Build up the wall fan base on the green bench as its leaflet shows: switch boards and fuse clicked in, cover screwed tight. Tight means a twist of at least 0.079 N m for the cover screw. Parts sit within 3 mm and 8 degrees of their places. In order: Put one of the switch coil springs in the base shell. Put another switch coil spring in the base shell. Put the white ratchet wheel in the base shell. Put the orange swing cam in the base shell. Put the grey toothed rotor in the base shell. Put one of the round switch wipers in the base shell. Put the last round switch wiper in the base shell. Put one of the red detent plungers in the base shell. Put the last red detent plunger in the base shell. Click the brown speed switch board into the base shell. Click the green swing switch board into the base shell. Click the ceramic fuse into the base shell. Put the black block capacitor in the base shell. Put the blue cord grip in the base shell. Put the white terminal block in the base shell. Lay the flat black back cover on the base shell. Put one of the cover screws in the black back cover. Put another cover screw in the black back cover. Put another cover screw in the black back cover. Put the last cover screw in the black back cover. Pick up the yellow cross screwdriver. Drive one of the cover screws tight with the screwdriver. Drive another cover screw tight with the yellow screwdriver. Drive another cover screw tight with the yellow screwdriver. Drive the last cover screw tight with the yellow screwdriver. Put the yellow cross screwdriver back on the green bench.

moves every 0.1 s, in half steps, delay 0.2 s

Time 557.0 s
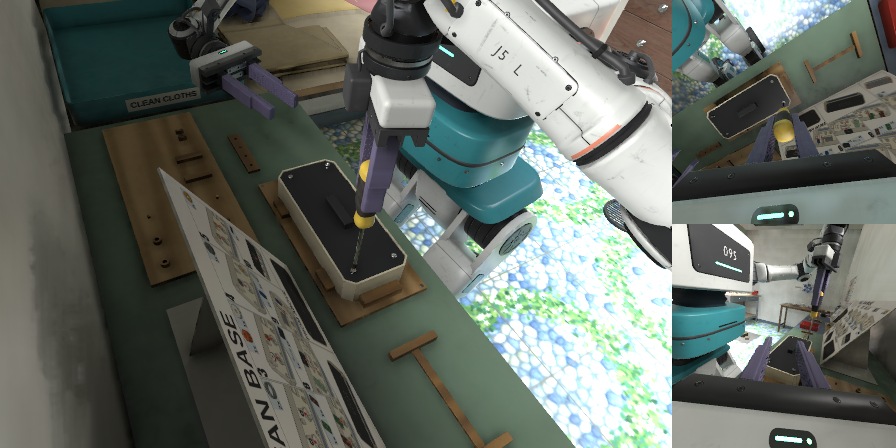C548 R489611414575507434434500425044e468583524 L519596346500600500514500401029e578557309

hold
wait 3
Le506490501
L500500500500480500500e514472502
L500498500500444500500e525450507
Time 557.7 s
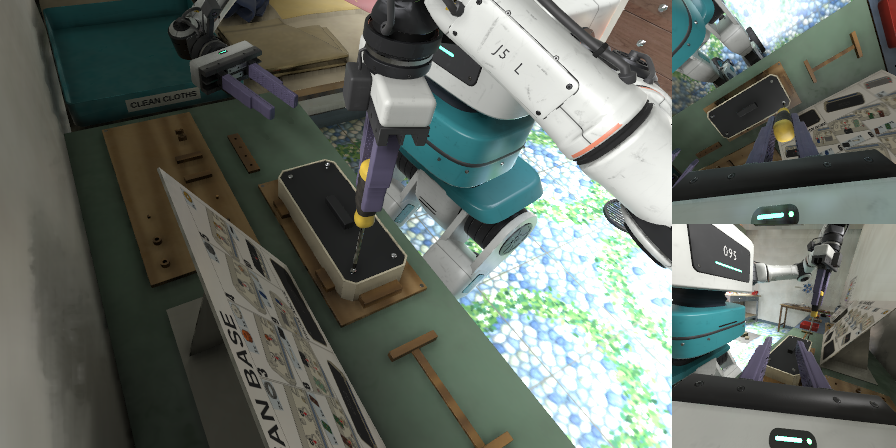C548 R489611414575507434434500425044e468583524 L519596346500600500514500401029e578557309

L498498501500418500500e525446512
L500500500500412500500e516464508
L500500500500412500500e509480506
L500500500500412500500e506486505
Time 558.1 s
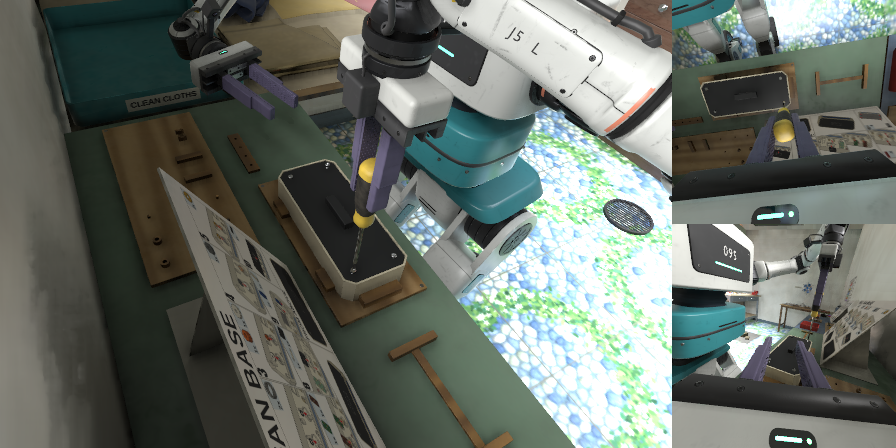C548 R489611414575507434434500425044e468583524 L519595346500600500563499422029e583546311

L500498500500412500500e505486504
L502498499500410500500e505484504
L503500500500410500500e506486505
L500500500500412500500e505486507
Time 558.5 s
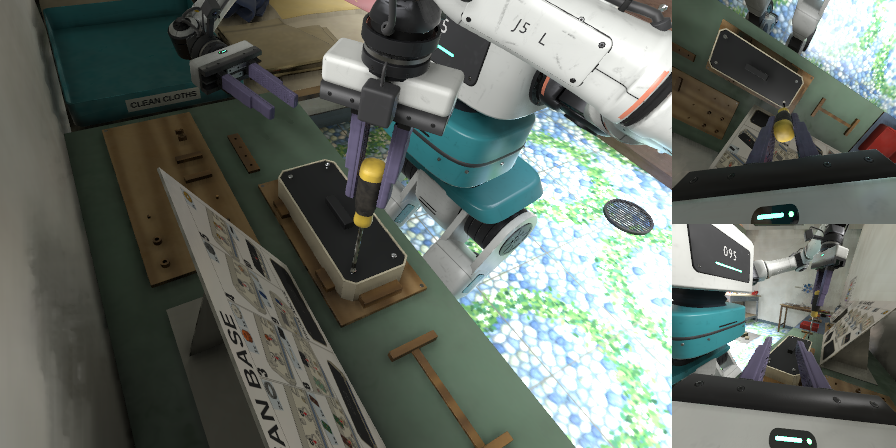C548 R489611414575507434433500425044e468583524 L520595346500600500596499471029e584544312

L500498500500412500500e505484507
L501498502500412500500e505484507
L501500502500412500500e505484507
L500500500500410500500e503484508
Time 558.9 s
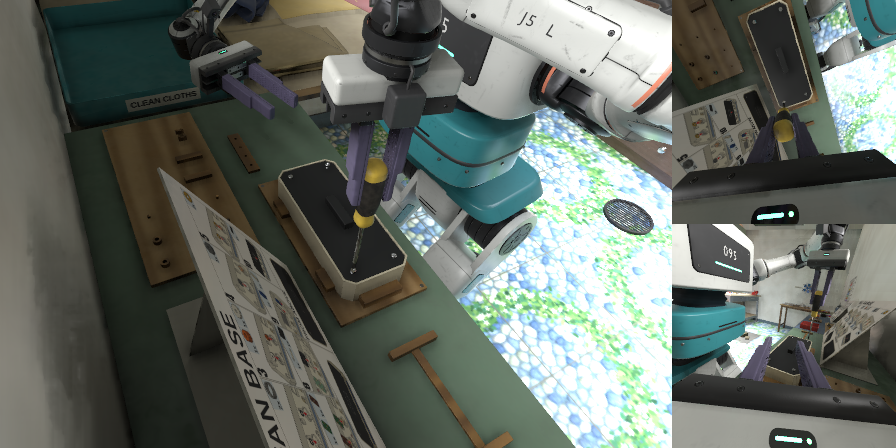C548 R489611414575507434434500425044e468583524 L520595346500600500593500538029e586541313

L500500500500410500500e504484509
L499500498502412499500e506484508
L497498500502412499500e506484508
L500498500500410500500e506482508
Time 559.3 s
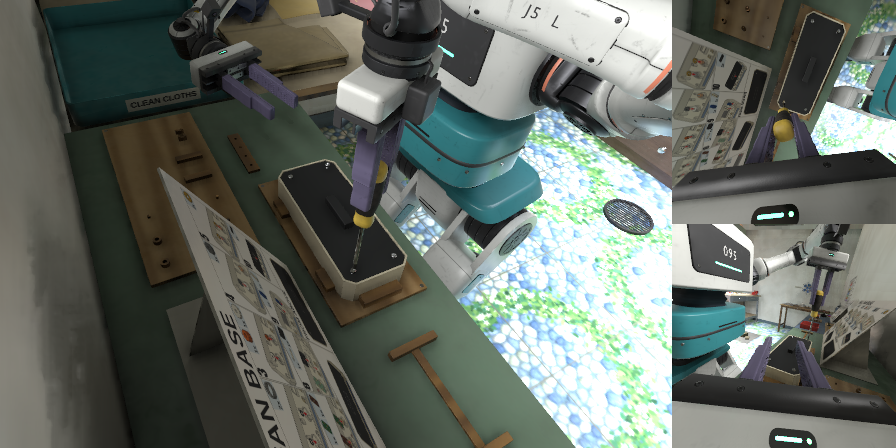C548 R489611414575507434434501425044e468583524 L520596346500600501541499591029e587536315

L502498499500410500500e507482507
L501498502500412500500e505488507
L501500502500412500500e502494506
L500500500500412500500e505490507
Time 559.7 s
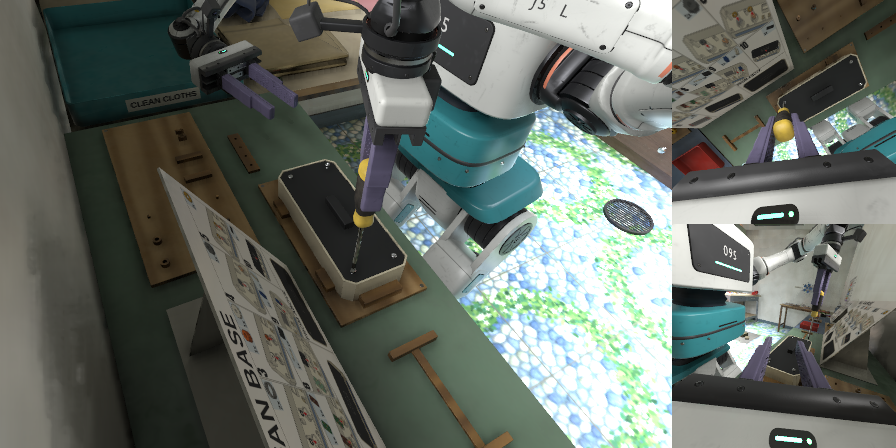C548 R489611414575507434434500425044e468583524 L520595347500600501474499596029e588533317

L500500500500412500500e506482508
L500500500500410500500e505480511
L501500502500410500500e506482513
L498498501500412500500e508482514
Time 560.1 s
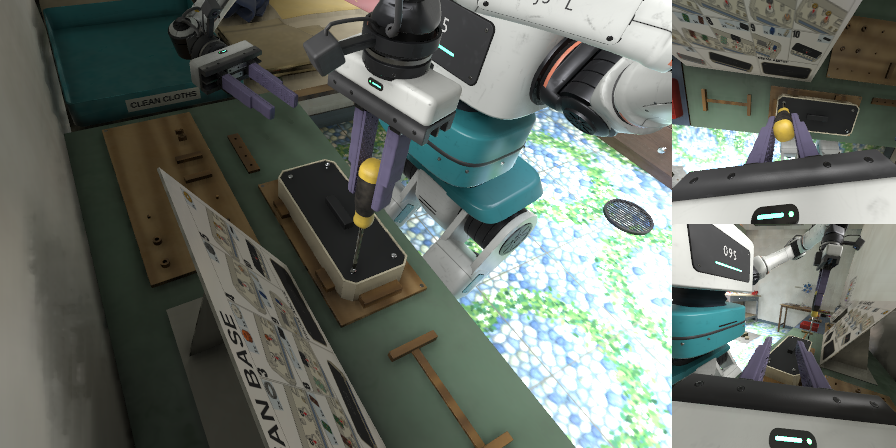C548 R489611414575507434434500425044e468583524 L519595347500600501424499565029e589531318

L498498501500412500500e508480514
L499500498500410500500e508478514
L500500500500432500500
L500500500500468500500
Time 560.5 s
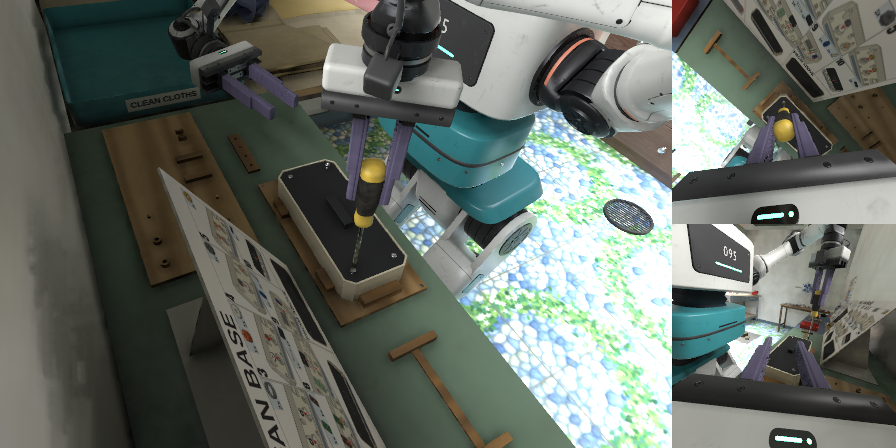C548 R489611414575507434434500425044e468583524 L519595347499600500400499502029e590526321

L500500500
hold
hold
hold
hold
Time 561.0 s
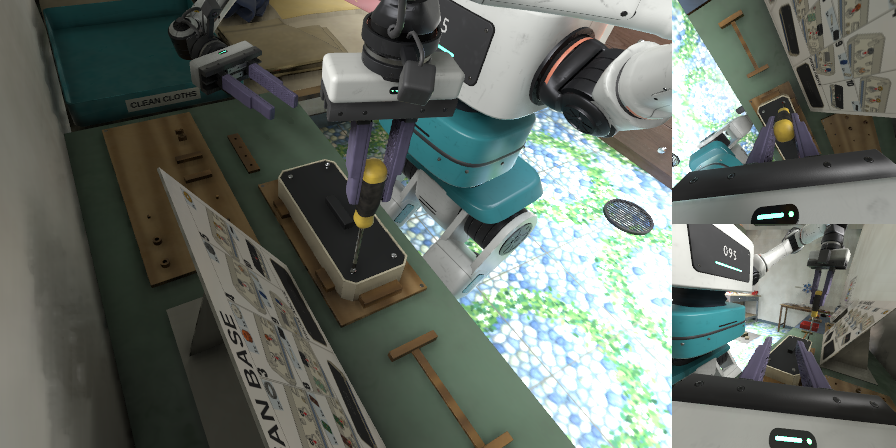C548 R489611414575507434434500425044e468583524 L519595346499600500402500480029e591524322

L500502500
L500504500
L500506500
L500506500
L500506500
L500506500
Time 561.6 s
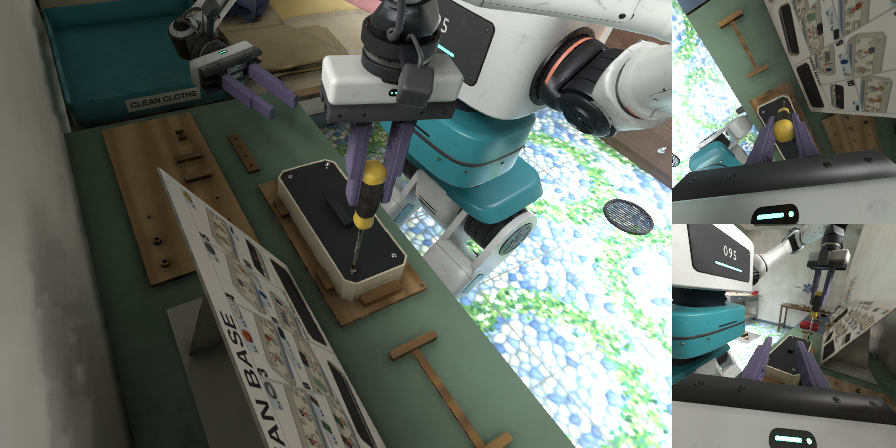C548 R489611414575507434434500425044e468583524 L519596347500600500402500480029e591524322

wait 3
L499504498
hold
L500506500
hold
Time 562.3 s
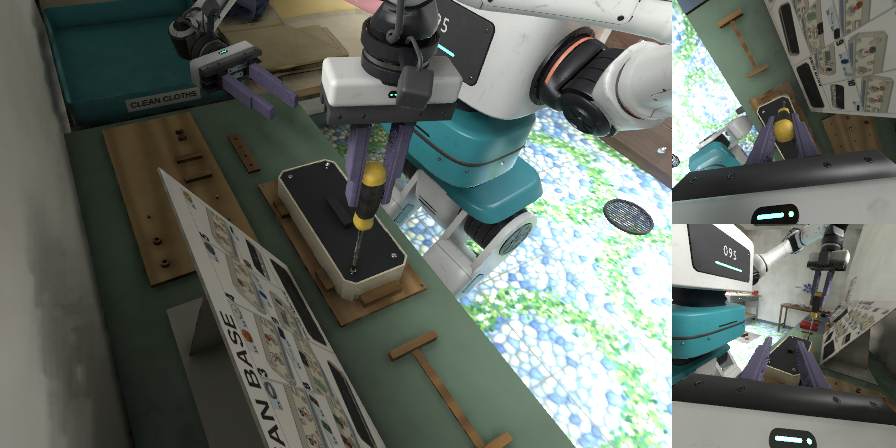C548 R489611414575507434434500425044e468583524 L519597347500600500402500480029e590525322

L500508500
hold
L500508500500512500500
L502506499501536502500
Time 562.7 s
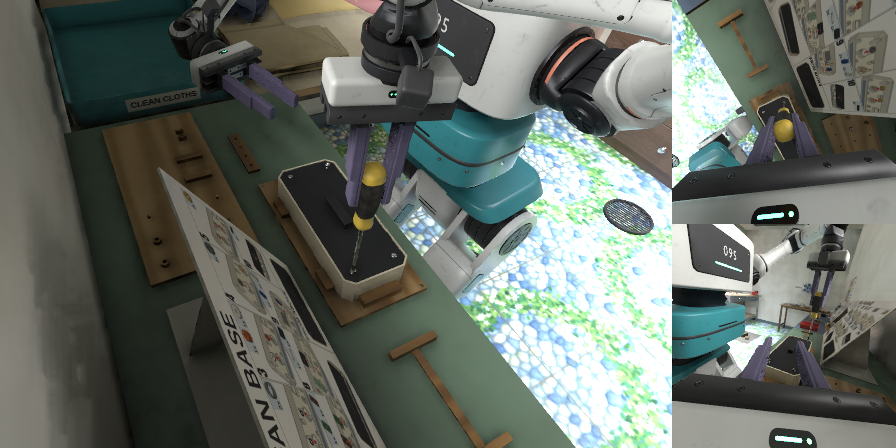C548 R489611414575507434434500425044e468583524 L519597347499600500402499480029e590525322

L503508498501552502500
L500508500500556500500
L500508500500556500500
L498508497502558499500
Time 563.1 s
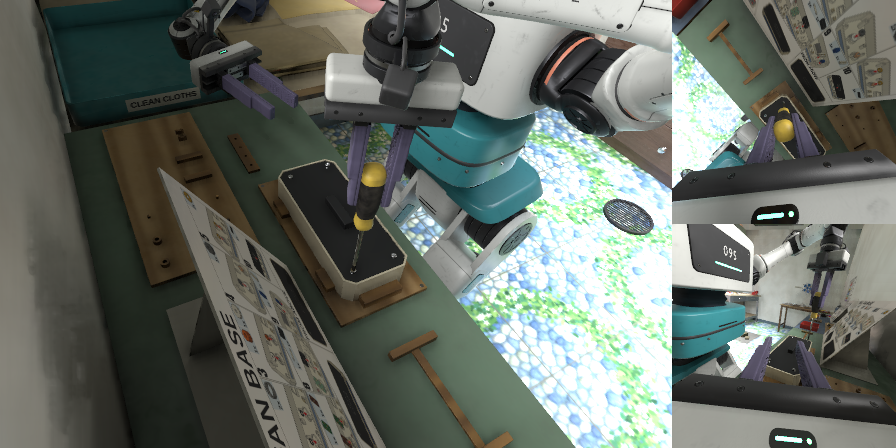C548 R489611414575507434434500425044e468583524 L519597347499600500400499503029e591527320

L499508496502558499500
L502508499500558500500
L503508500498558501500
L502508499500558500500
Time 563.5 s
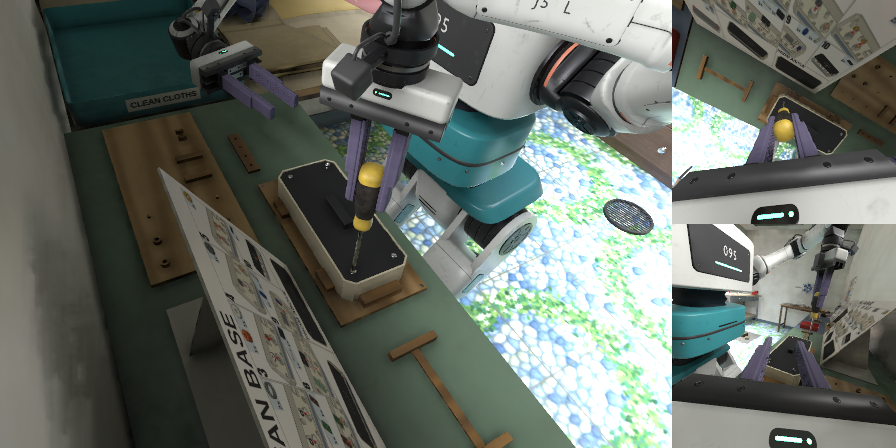C548 R489611414575507434434500425044e468583524 L519597347500600501410499544029e589530318

L499508496502556499500
L502508499500556500500
L502508499500558500500
L498508501499558498500
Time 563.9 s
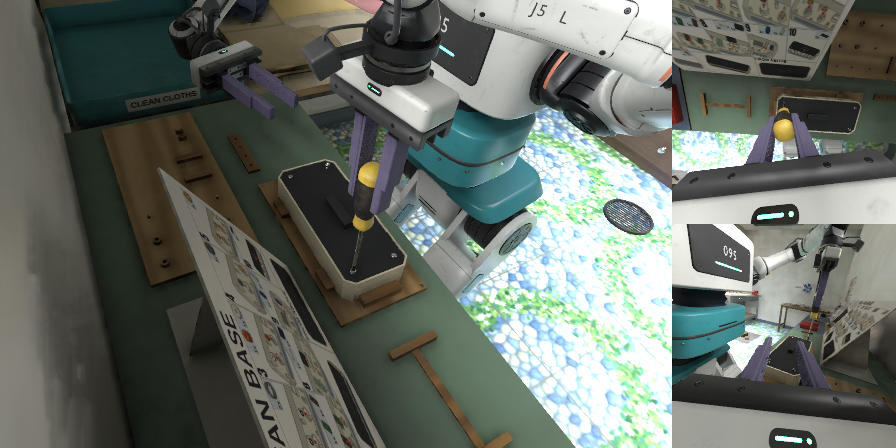C548 R489611414575507434434500425044e468583524 L520597347499600501437499578029e588534316

L498508501499558498500
L502508499500558500500
L501508494503558500500
L499508496502556499500
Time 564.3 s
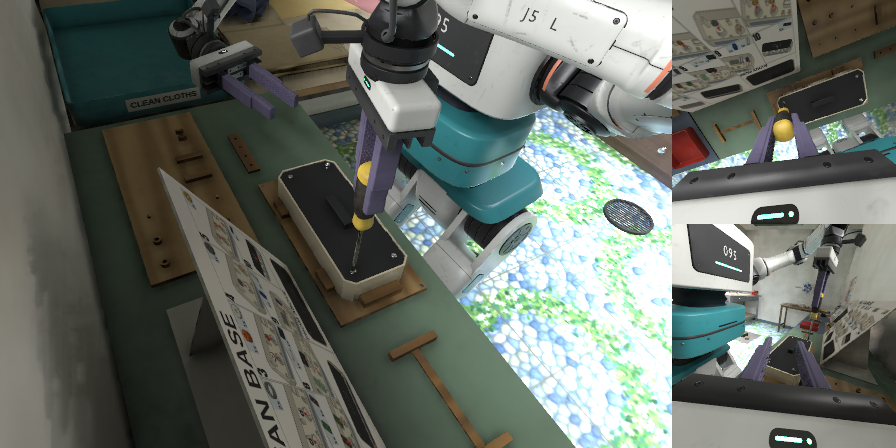C548 R489611414575507434434500425044e468583524 L520597347500600500476500597029e587537315

L498508501499556498500
L503508500498558501500
L500508500500558500500
L502508499500558500500
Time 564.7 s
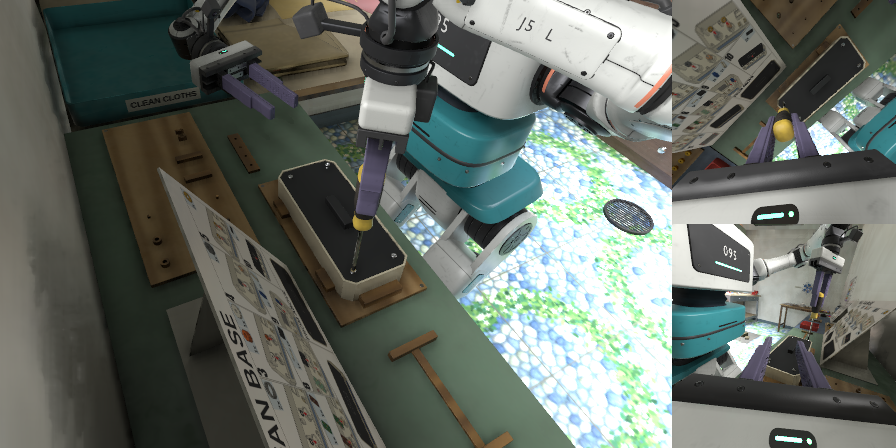C548 R489611414575507434434500425044e468583524 L520597347500600501519499598029e586540313

L502508499500558500500
L502508499500558500500
L502508499500558500500
L498508501499558498500
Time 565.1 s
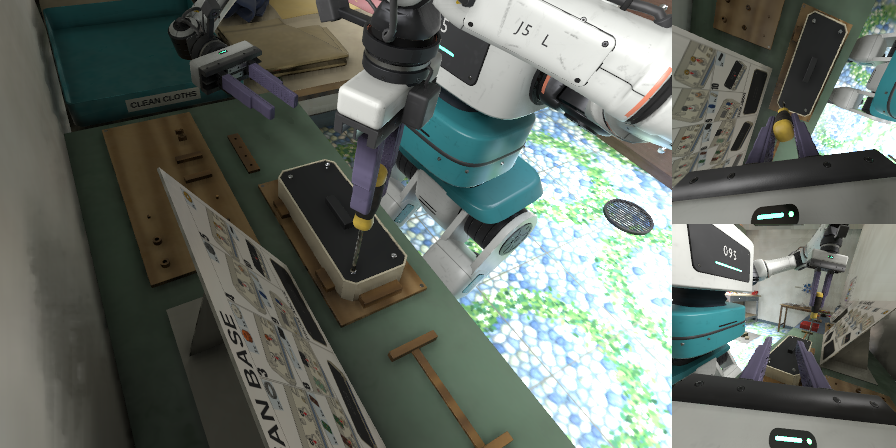C548 R489611414575507434434500425044e468583524 L520597347500600500559500581029e585543312

L496508498500556497500
L499508496502556499500
L500508500500558500500
L500508500500558500500
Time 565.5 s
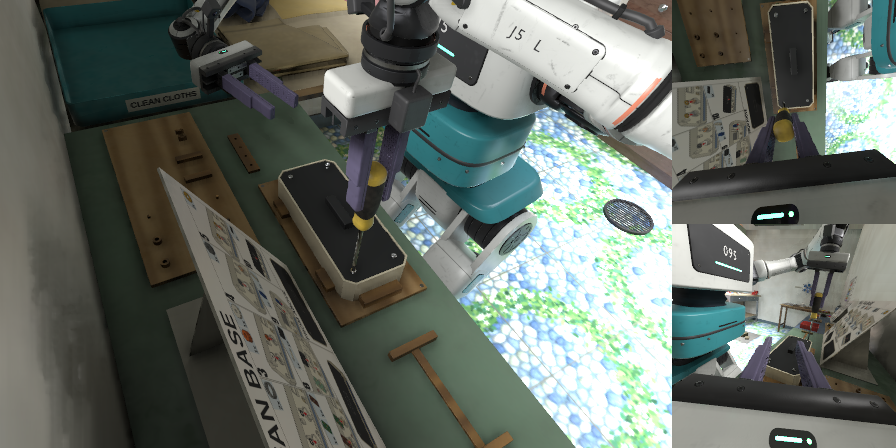C548 R489611414575507434434500425044e468583524 L520597346501600500590499544029e583546311

L502508499500558500500
L502508499500558500500
L502508499500558500500
L502508499500558500500
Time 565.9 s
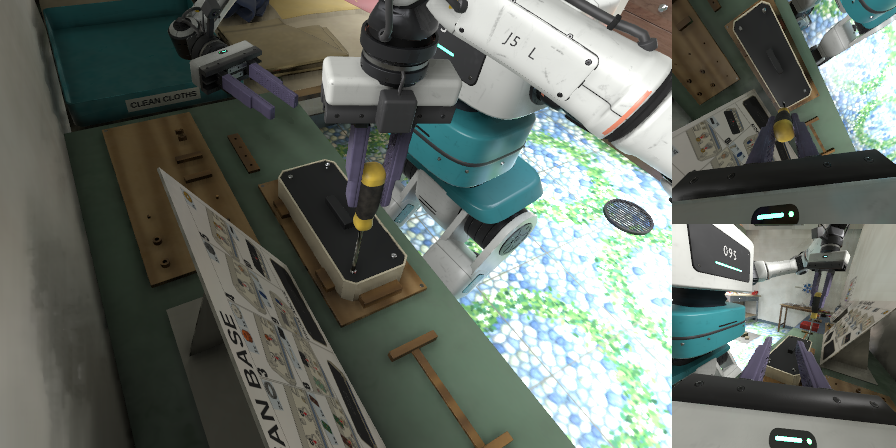C548 R489611414575507434434500425044e468583524 L520597346501600500600499508029e582548310

L502508499500558500500
L502508499500558500500
L498508501499556498500
L496508498500556497500
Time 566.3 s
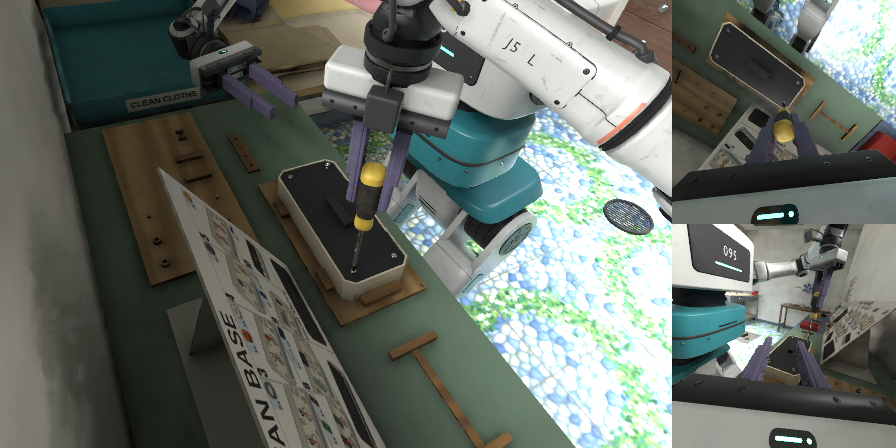C548 R489611414575507434434500425044e468583524 L520597346500600500594500465029e582551310

L499508496502558499500
L502508499500558500500
L500508500500558500500
L502508499500558500500
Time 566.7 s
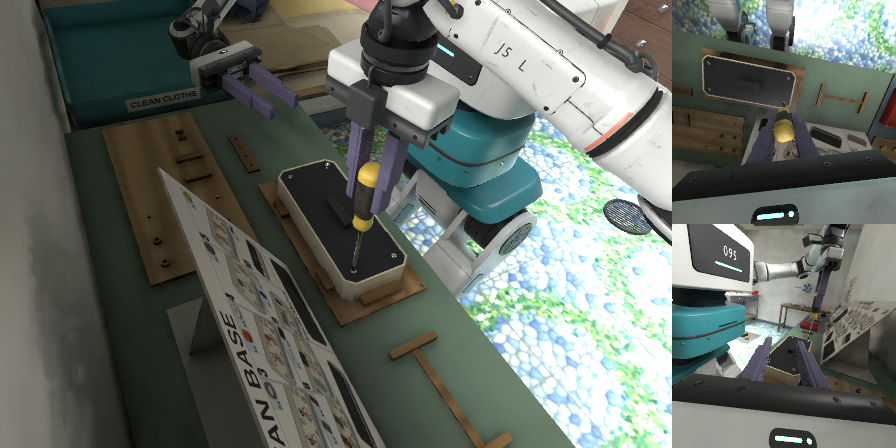C548 R489611414575507434434500425044e468583524 L520597346500600500570500429029e580554309

L502508499500558500500
L502508499500558500500
L498504501499542498500
L498498501499516498500
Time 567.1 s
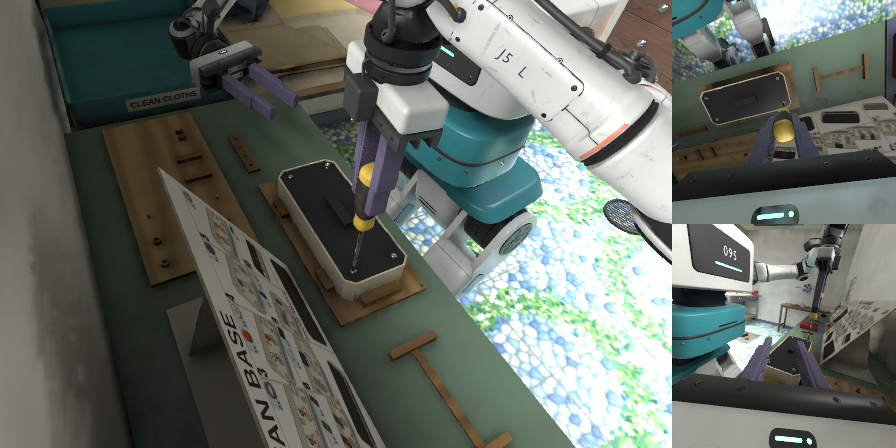C548 R489611414575507434434500425044e468583524 L520597346499600500528500404029e579557309

L502496499500498500500
L502498499500492500500
L502498499500492500500
L500496500
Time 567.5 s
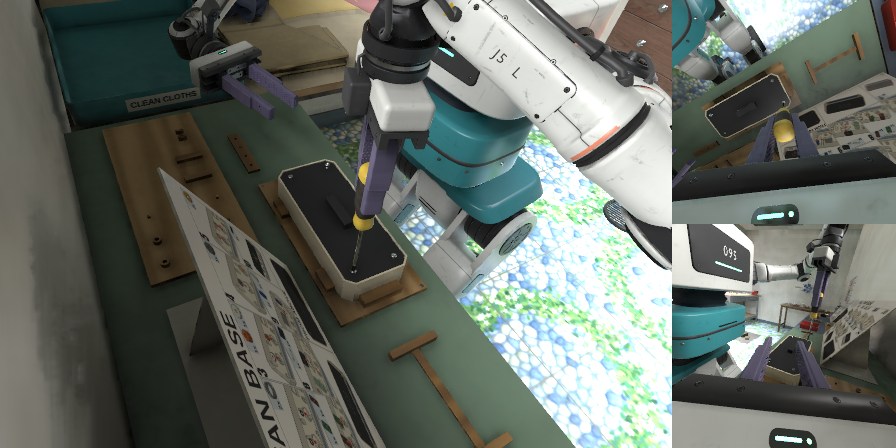C548 R489611414575507434434501425044e468583524 L519597346500600499517500402029e579557309

L500496500
L500496500
L500496500
hold
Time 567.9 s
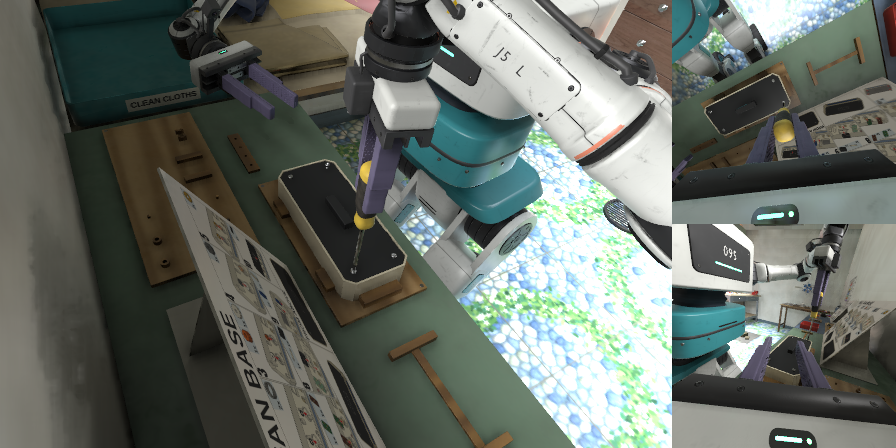C548 R489611414575507434434500425044e468583524 L520596346500600499521500402029e579556309

hold
hold
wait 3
Le504490502
L500500500500480500500e512472504
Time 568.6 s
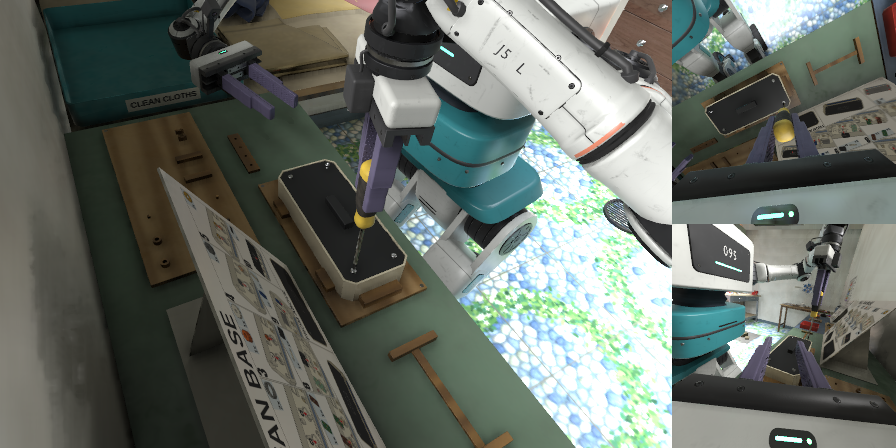C548 R489611414575507434434500425044e468583524 L520596346500600499521500402029e579556309

L500498500500444500500e523448508
L500498500500418500500e525446512
L498498501500412500500e516466508
L498498501500412500500e509482506
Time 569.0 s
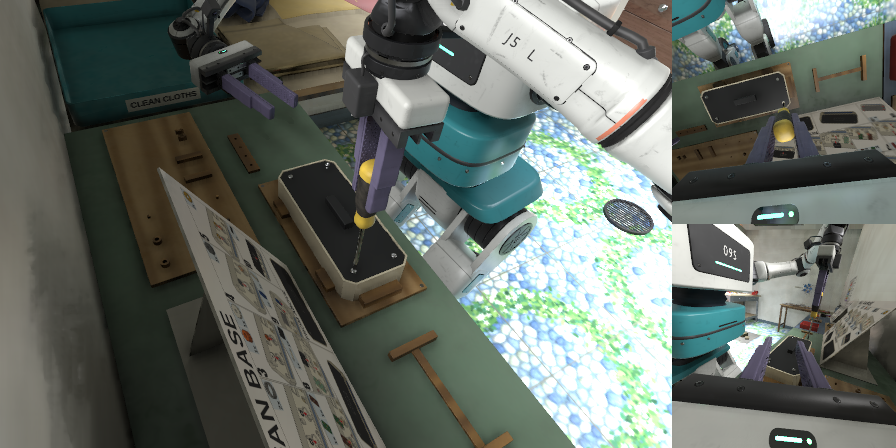C548 R489611414575507434434500425044e468582524 L520596346500600499547499412029e581550310

L500500500500412500500e508484504
L502500499500412500500e508486504
L502500499500412500500e507486503
L500500500500410500500e505486504
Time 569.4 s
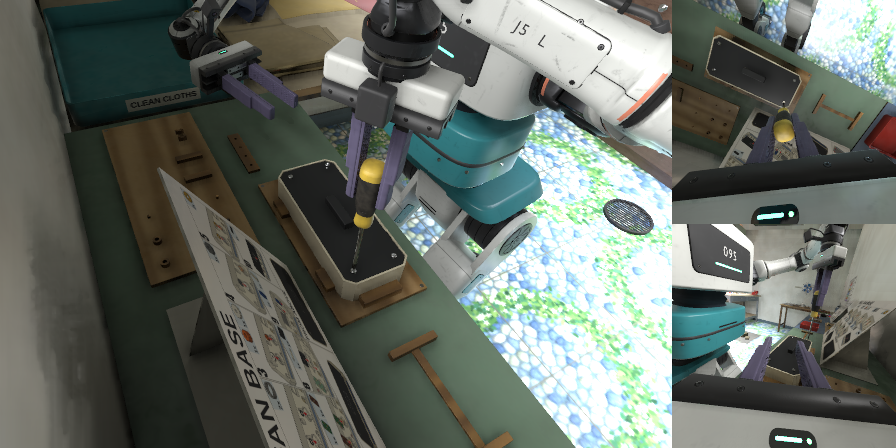C548 R489611414575507434434500425044e468583524 L520596346500600500592499461029e584544312

L501500502500410500500e505484507
L501500502500412500500e505484507
L500498500500412500500e505484507
L500498500500412500500e505484507
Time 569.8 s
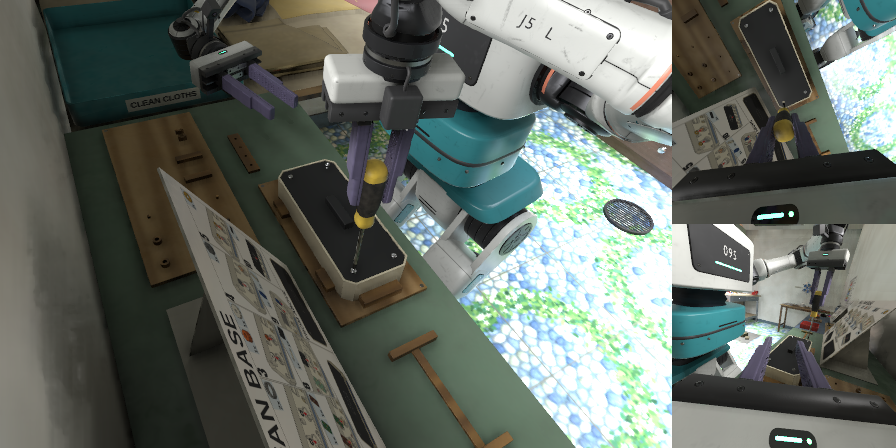C548 R489611414575507434434501425044e468583524 L520596346500600500596500528029e585541313

L500500500500410500500e506486508
L501500502500410500500e506484508
L499498498502412499500e506484508
L499498498502412499500e506482508
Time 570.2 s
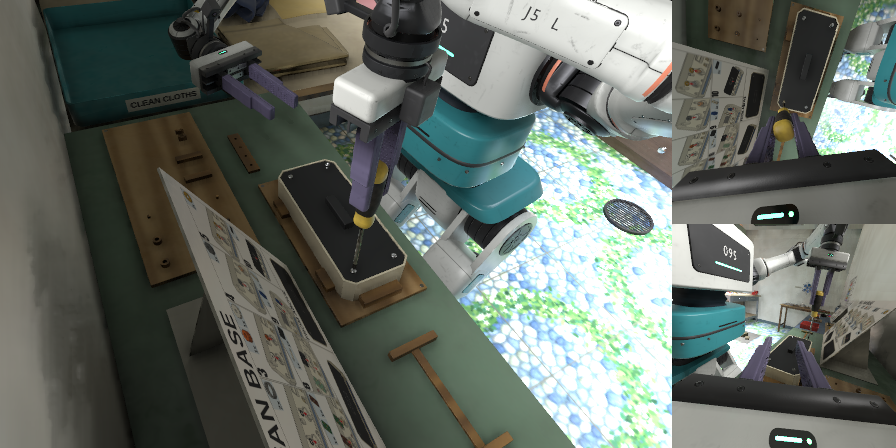C548 R489611414575507434434501425044e468583524 L520596346500600500556500583029e587538314

L500500500500410500500e506484508
L500500500500410500500e507484507
L501500502500412500500e503492505
L500500500500412500500e503492505
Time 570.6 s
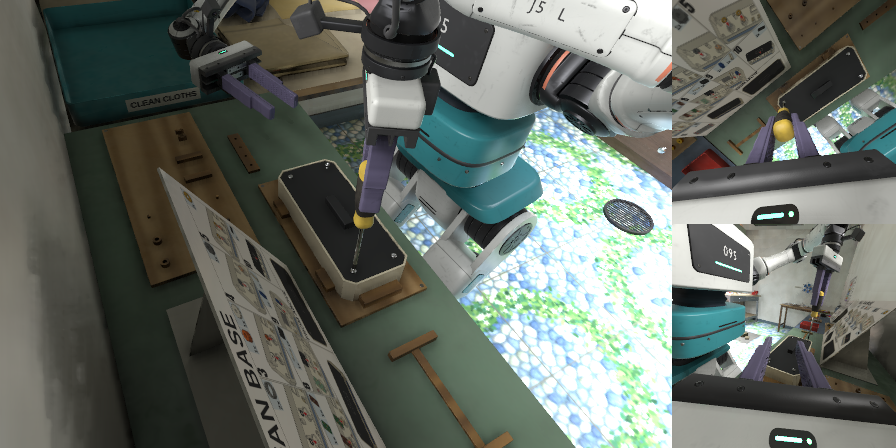C548 R489611414575507434434500425044e468583524 L520596347500600501492499600029e588534316

L500500500500412500500e506486508
L500498500500412500500e505482511
L500498500500410500500e505482511
L498500501500410500500e506480513
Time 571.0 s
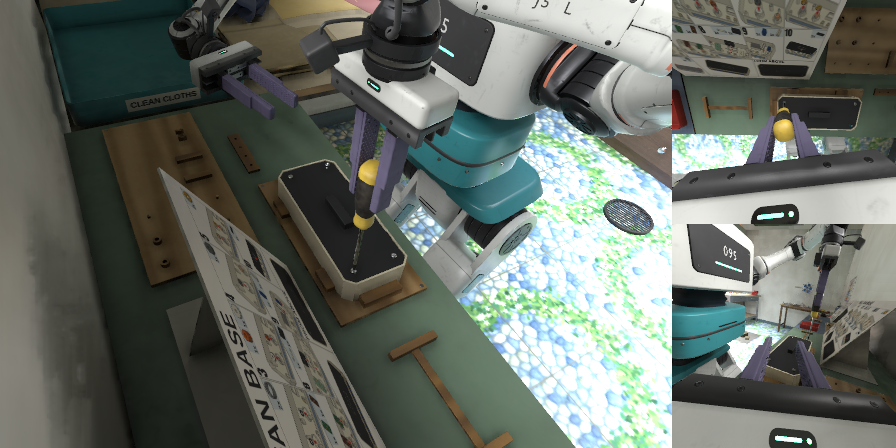C548 R489611414575507434434500425044e468583524 L520596347500600501431499572029e589531317

L500500500500412500500e506480513
L500500500500412500500e508480514
L500500500500412500500e508480514
L498498501500432500500e506484513
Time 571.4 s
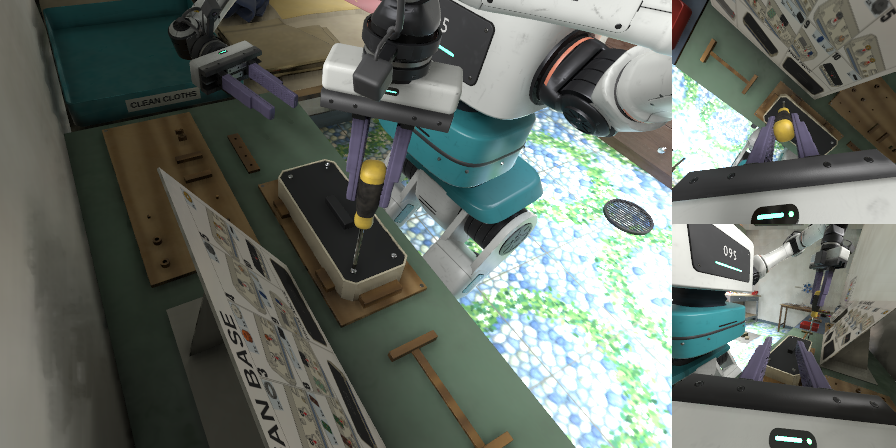C548 R489611414575507434434500425044e468583524 L519596346499600500400499504029e591526321

L500498500500468500500
L500500500500492500500
hold
L500500500500500500500
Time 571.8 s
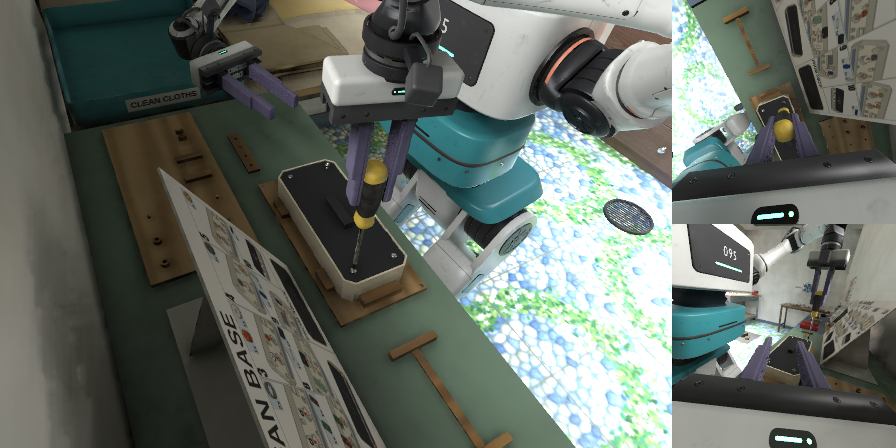C548 R489611414575507434434500425044e468583524 L519596346499600500404499473029e591524323

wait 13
L498502501
L498504501
L500506500
L501506502
L500504500
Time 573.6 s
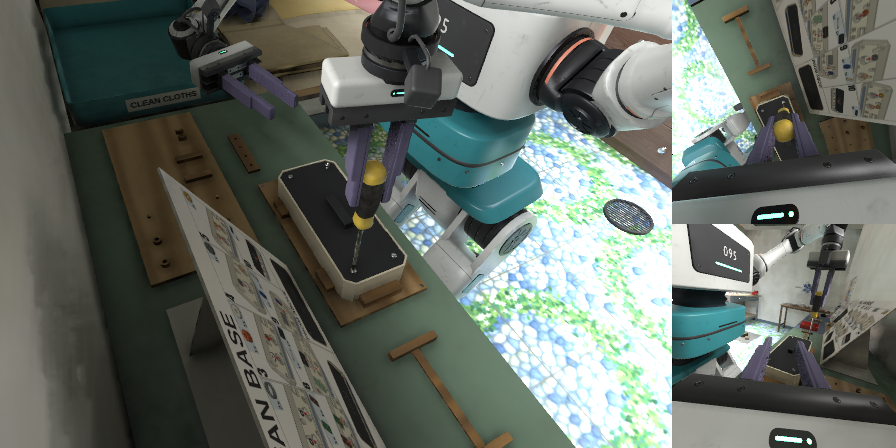C548 R489611414575507434434500425044e468583524 L519596346499600500404499473029e591524323

L500506500
hold
hold
L500504500
hold
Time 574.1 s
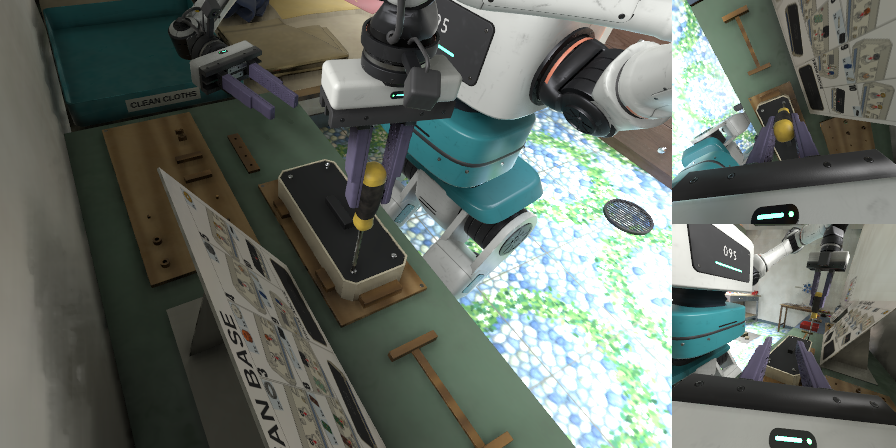C548 R489611414575507434434500425044e468583524 L519597347499600500404499473029e591524323

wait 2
L500506500
L500508500
hold
L500508500500512500500
L500508500500536500500
L502508496503552500500
L502508496503556500500
L500508500500556500500
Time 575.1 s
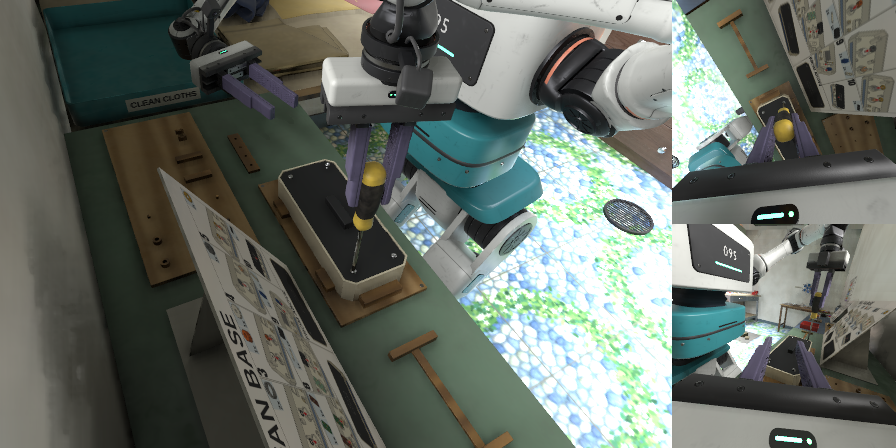C548 R489611414575507434434500425044e468583524 L519597347499600499401499485029e590525322

L498508501499558498500
L500508500500558500500
L503508498501558502500
L499508498502556499500
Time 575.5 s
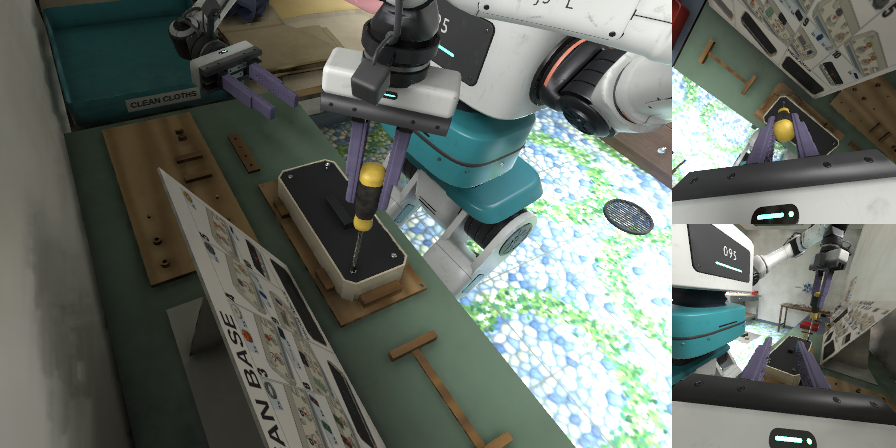C548 R489611414575507434434500425044e468583524 L519597347500600500406500533029e589530318

L499508498502556499500
L500508500500558500500
L500508500500558500500
L502508499500558500500
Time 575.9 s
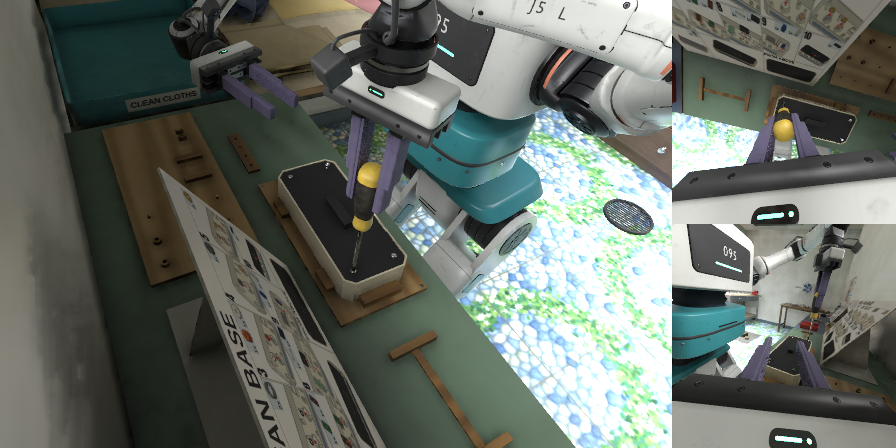C548 R489611414575507434434500425044e468583524 L519597347500600501424499565029e588533317

L502508499500558500500
L502508499500556500500
L500508497502556499500
L500508497502558499500
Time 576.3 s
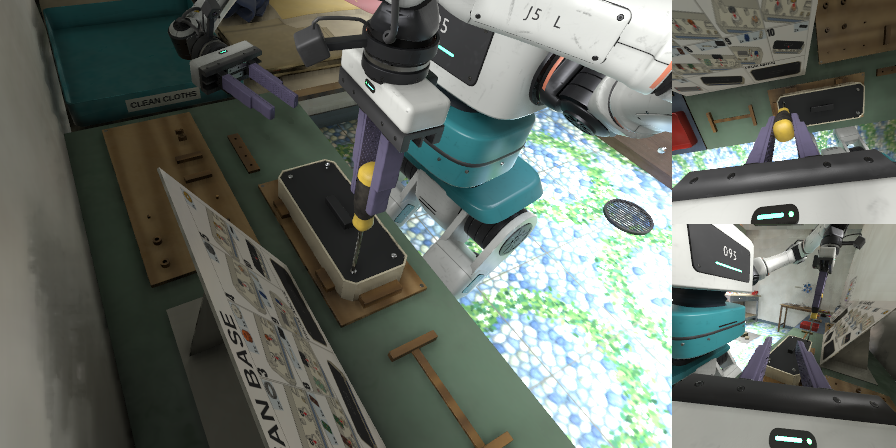C548 R489611414575507434434500425044e468583524 L520597347500600500459500591029e588536315

L502508499500558500500
L502508499500558500500
L502508499500558500500
L498508501499556498500
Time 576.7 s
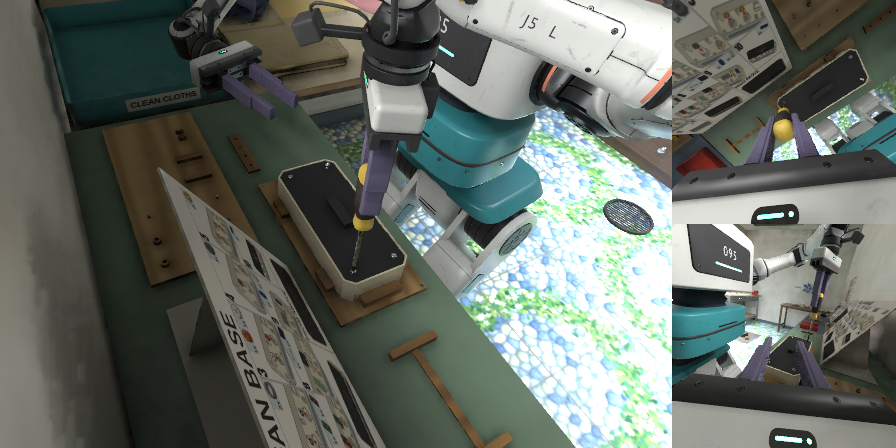C548 R489611414575507434434500425044e468583524 L520597347500600501501499600029e587539313

L497508500500556497500
L500508497502558499500
L503508500500558500500
L502508499500558500500
